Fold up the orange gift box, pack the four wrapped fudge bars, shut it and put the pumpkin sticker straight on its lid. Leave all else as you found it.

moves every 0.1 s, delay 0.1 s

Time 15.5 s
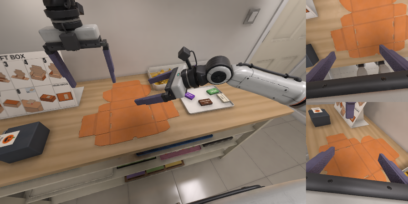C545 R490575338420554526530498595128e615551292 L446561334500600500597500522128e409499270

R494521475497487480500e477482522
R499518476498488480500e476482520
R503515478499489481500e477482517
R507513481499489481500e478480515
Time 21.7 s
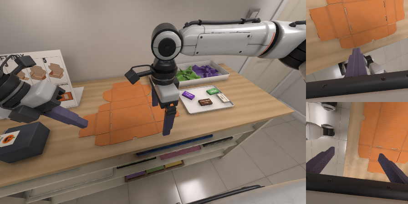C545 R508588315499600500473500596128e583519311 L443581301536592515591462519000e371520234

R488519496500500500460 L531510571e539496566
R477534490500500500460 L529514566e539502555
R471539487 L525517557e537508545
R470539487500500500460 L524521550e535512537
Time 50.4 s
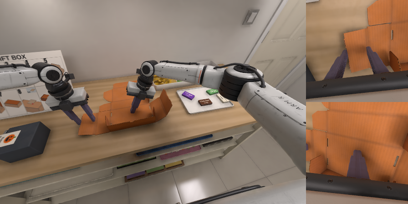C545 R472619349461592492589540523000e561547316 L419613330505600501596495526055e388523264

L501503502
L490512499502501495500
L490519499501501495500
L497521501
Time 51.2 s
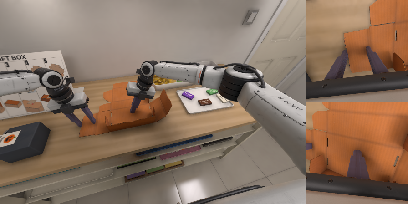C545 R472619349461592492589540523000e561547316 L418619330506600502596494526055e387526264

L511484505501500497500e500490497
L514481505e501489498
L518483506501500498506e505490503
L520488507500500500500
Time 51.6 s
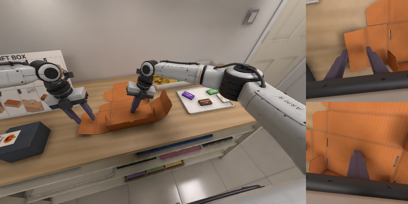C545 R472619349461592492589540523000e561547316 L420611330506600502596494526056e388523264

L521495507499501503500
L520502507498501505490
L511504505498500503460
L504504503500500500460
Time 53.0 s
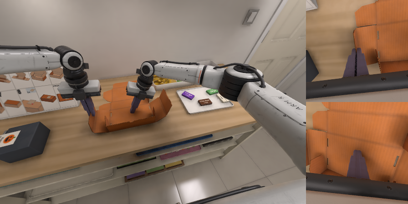C545 R472619349461592492589540523000e561547316 L428603332489599497596511525002e400515273

L514482506e512489504
L516484507
L517486507
L516487507
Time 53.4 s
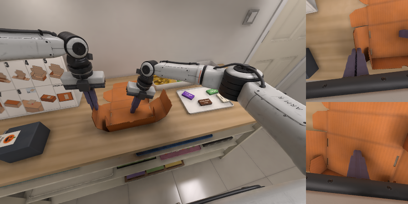C545 R472619349461592492589540523000e561547316 L435594334489599497596511525002e405511274

L513491507499500500540
L503495504500499499540
L491498501501499497540
L481503500501500493540
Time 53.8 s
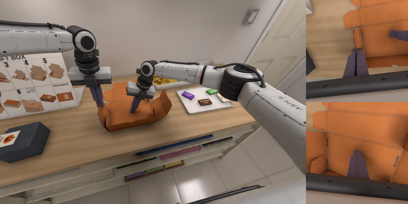C545 R472619349461591492589540523000e561547315 L441591335489599498596511526009e408510276

L476510503501500490521
L472511516502500489500e480513491
L472510531502500490500
L479513541501500494500
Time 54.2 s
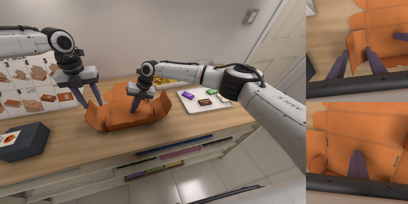C545 R472619349461592492589540523000e561547316 L431593338503600501597497526052e398514271

L487517543
L495523533
L501529519
L504538510
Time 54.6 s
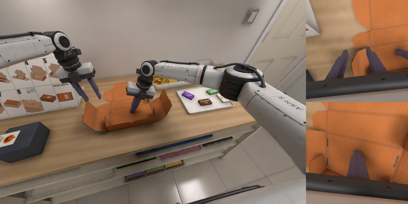C545 R472619349461592492589540523000e561547316 L425599353509600501596491526052e407525280

L506542505e506518505
L503528503e503509502
L500510503
hold
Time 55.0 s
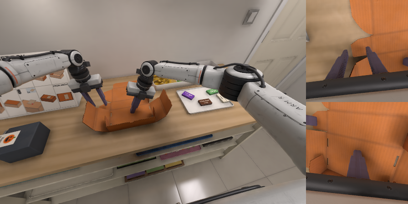C545 R472619349461592492589540523000e561547316 L427614355508600502596492526052e411532282

hold
L503510502
L505518502
L505517503
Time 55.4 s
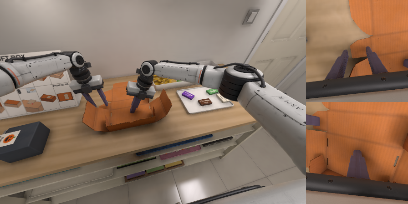C545 R472618349461592492589540523000e561547316 L428616356508600502596492526052e411533283

L504512504
L506507504
L509507504
L509505504
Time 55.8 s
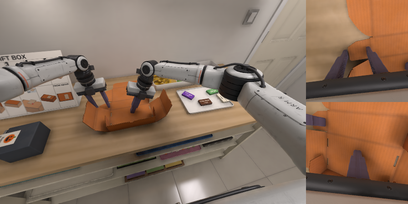C545 R472619349461592492589540523000e561547316 L429618357506600502596494526054e413535284

L508503504
L507499504
L507493504
L509488505
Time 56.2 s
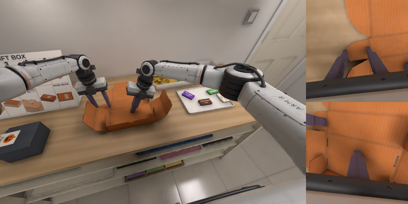C545 R472618349461592492589540523000e561546316 L430618357506600501596494526054e414535284

L511486505
L514485506502501496500
L517484507503501495500
L520486508503501494500
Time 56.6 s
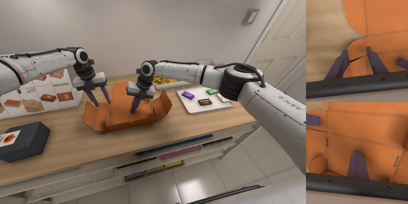C545 R472618349461592492589540523000e561547316 L432610357507600503596493526055e414532284

L523489509504501494500e498491498
L527493510505501492500e496494498
L529499511506501489500e493498497
L528506510505501487500e491507497
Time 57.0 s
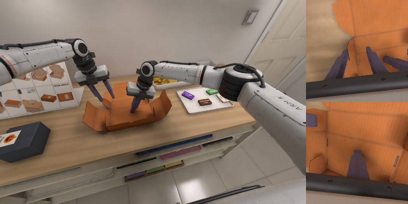C545 R472619349461592492589540523000e561547316 L440603360514599508596484525053e413528284

L525513510504501486500e490515496
L520520508504501484500e487521497
L513523507504501484500e484523493
L512518506504501485500
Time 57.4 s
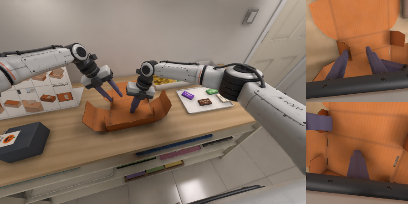C545 R472618349460591492588541523000e561547316 L451606362534593514590464523052e410531282

L510515504504501488500
L507516503502501493500
L504516503
L503511503
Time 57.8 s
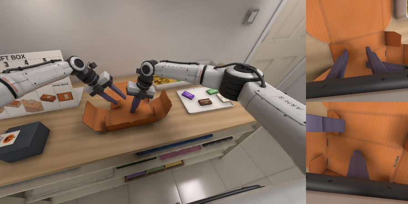C545 R472618349461592492589540523000e561546316 L455612363547587517585450520052e406539280

L499504502500499501500
L492495499498499506500
R500523495 L483488496496499513492
R499518495e497503499 L478490493494500519500
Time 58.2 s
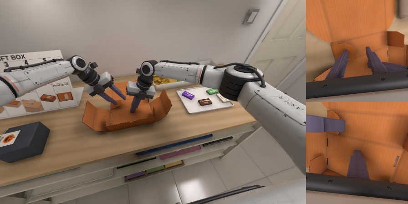C545 R472618349461592492589540523000e561546316 L453610362541590516588457521052e407538280

R498510495499498499500 L475498490491499522500
R499496497 L474501487491499524500
R502480501499499498540 L474501485492499523500e521483507
R511462518502500496540 L484499490495500514500
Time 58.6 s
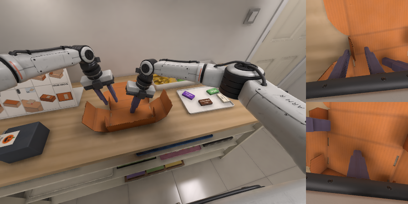C545 R473616347462592490589539524000e561545315 L442609356508600505596491525044e413529282

R523454535504500492540 L495499497498500505500
R530463546506500486537
R532478549508500481500 L500502500
R532498540508501480500
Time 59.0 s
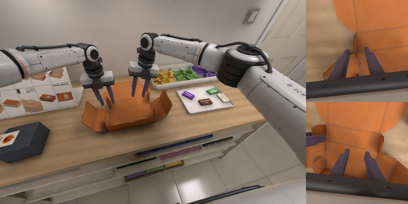C545 R483599364477597497594523526045e555534315 L439608355500600502597500526044e417526284

R529516529507501482500
R518531516504500489500
R506536505e491515498 Le500500500
R501525501
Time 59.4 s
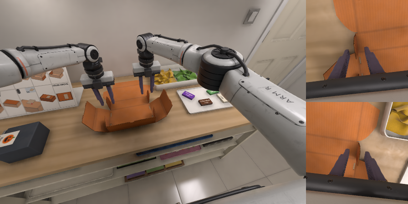C545 R493607374497600504596501527045e541535313 L439608354500600502597500526044e417526284

hold
hold
R501501500
hold
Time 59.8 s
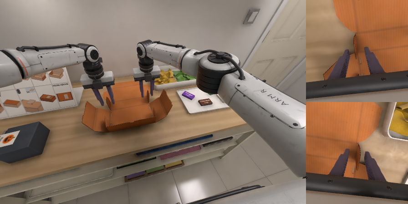C545 R493611374498600505596501527045e541537313 L439608355500600502597500526044e417526284

hold
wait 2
R500500499 L500500499
R500499498 L501499498
hold
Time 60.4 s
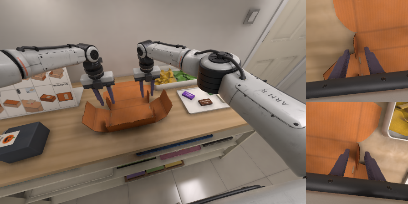C545 R493611374498600505596501527045e541537313 L440609354500600501597500526044e417526284

hold
R499500500500500499460 L500500500
R499500500500500499460
R500500500500500500460
